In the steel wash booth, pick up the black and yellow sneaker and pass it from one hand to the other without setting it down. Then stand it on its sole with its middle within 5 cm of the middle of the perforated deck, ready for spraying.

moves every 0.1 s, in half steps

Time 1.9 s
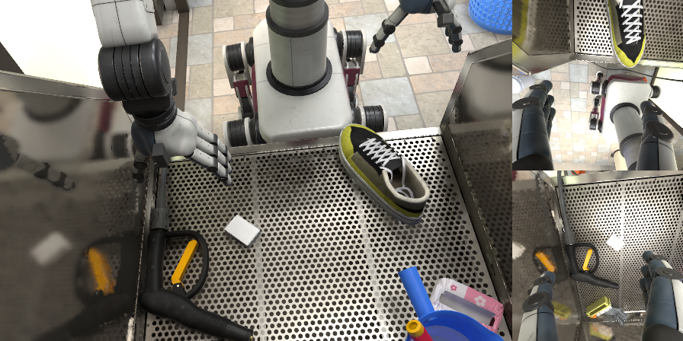C556 R454650347495600499600505506126t500425645i523574647m500574647r477574647e451537407 L557655423497600504400497492126t500576645i523426647m500426647r477426647e606529429

hold
L495508482500496500500
L488520458500490500500
L480532430500484500500
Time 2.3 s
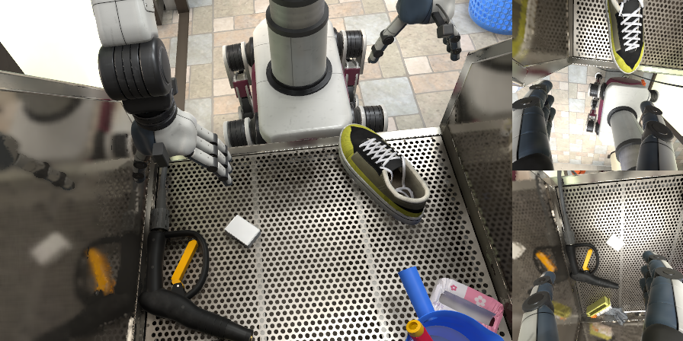C556 R453650348495600498600505506126t500425645i523574647m500574647r477574647e451537407 L555657417497600504401497487126t500576645i523426647m500426647r477426647e604531426

L476540411500480500500
L474546403500478500500
L476548401499478502500
L476548401497478501500
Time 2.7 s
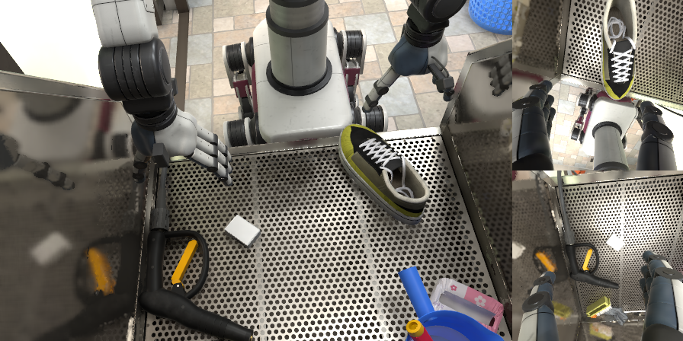C556 R454650347495600498600505506126t500425645i523574647m500574647r477574647e451536407 L549667395496600504404497471126t500576645i523426647m500426647r477426647e599543414

L477544402497478501500
L479540410497480501500
L481536422497482501500
L484528438497484501500
